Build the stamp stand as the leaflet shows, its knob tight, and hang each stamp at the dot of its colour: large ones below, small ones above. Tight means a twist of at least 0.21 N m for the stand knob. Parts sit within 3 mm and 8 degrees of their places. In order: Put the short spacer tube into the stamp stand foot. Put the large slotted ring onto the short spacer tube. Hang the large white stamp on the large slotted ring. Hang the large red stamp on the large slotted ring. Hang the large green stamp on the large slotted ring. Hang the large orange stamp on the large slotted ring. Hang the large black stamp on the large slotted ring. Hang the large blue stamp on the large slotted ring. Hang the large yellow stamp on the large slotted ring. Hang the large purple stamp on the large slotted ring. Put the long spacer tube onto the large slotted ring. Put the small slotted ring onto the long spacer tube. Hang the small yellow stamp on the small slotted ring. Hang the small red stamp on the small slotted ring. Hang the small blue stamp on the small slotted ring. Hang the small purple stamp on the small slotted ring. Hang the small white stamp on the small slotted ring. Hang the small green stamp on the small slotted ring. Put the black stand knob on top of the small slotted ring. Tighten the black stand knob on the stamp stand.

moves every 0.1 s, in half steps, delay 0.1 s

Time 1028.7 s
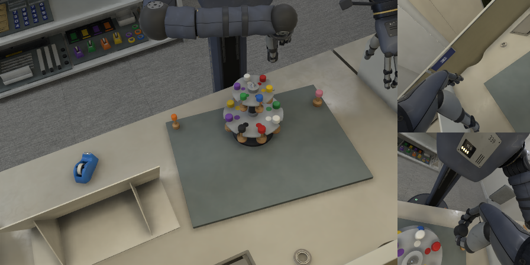C551 R534693480501600500504500600023t515526624i524564625m506565625r490542556l478542551e460642464 L601685448500600500479500598096t515512623i521394624m504394625r487393622l472396602e637678529

R470500462500464502500e508492502
R471500460500464500500e508490502
R469500459500464500500e506494501
R468500461498464501500
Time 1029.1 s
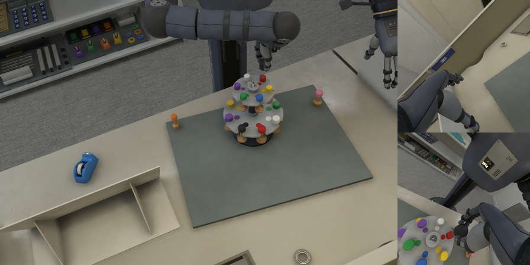C551 R528693472500600501479499598023t515526624i524564625m506565625r490542556l478542551e461641464 L601685448500600500479500598096t515512623i521394624m504394625r487393622l472396602e637678529

R470500464498466501500
R475500467500470500500e506490501
R481508477500478502500e503486503
R489514487498486501500e506490501
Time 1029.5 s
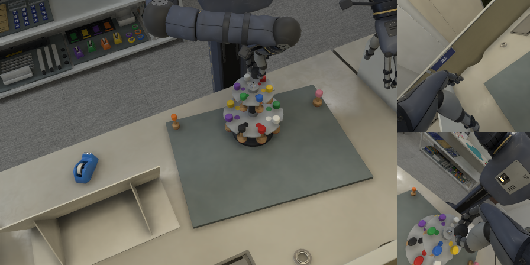C551 R522693464501600501455500589023t515526624i524564625m506565625r490542556l478542551e462641464 L601685448500600500479500598096t515512623i521394624m504394625r487393622l472396602e637678529

R496514493e504494501
R499510498500498500500e506490501
R498506500e500492502
hold
